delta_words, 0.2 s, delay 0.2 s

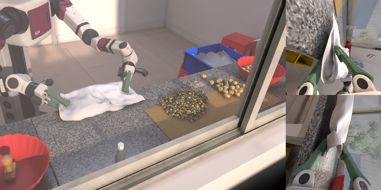R -260 645 850, 92 31 -22, 22 -91 -36, 30. L -29 658 1001, -4 36 -93, 22 -91 -36, 7. Camera 1433, 4 56 83, 100 -8 0

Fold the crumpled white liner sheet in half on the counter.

R right 0 L up 1 open 2
